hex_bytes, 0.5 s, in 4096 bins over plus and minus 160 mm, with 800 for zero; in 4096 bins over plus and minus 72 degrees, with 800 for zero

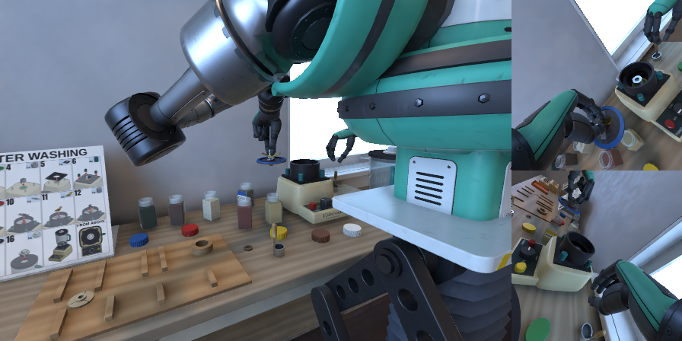R 305 193 942, -26 96 2, -96 -26 6, 10, tips 15 35 124, 21 59 125, 4 60 125, -12 60 122, -27 62 109. L 44 121 748, -2 100 5, 11 5 -99, 6, tips 15 -37 124, 23 -57 125, 6 -59 125, -10 -43 56, -22 -41 51. Base. Camera 343, -1 24 97, 100 3 0

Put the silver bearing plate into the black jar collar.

800800800800800800E5E800800800800800800800800800800800800800800800AC55E57E77F57FD757FFF800800800800800800800800800800800800800800800800800800
